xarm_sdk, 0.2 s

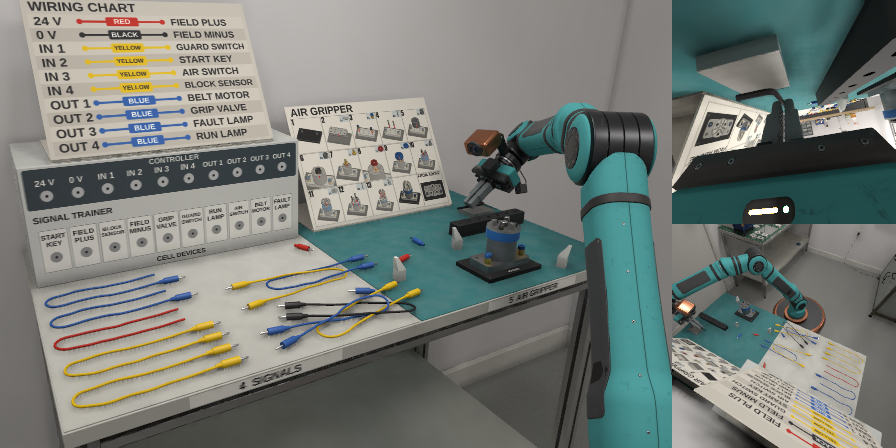R 883 -80 41, -28 74 -62, -93 -35 0, 5. Base. Camera -397 497 485, 92 -17 -35, -17 -98 2
arm.set_servo_cartesian([882.8, -79.6, 41.0, -179.9, 52.0, -69.1])
arm.set_gripper_position(35)
base.move(0.0, 0.0, 0.0)

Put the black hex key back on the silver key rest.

arm.set_servo_cartesian([883.1, -79.5, 38.7, -179.8, 52.0, -69.1])
arm.set_gripper_position(3)
base.move(0.1, -0.1, 0.0)
